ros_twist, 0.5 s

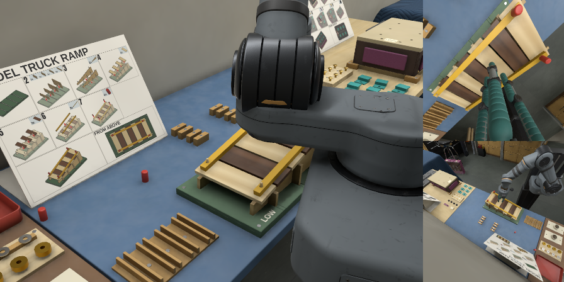R 261 -401 149, -5 -14 -99, -36 -92 15, 34. Base. Camera 123 535 572, 29 -82 -50, -94 -33 0

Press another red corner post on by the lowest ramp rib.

twist: {linear: {x: 0.180, y: 0.127, z: -0.058}, angular: {x: 0.09, y: -0.03, z: -0.01}}
gripper: {position: 0.034}
cmd_vel: {linear: {x: 0.000, y: 0.000}, angular: {z: 0.000}}
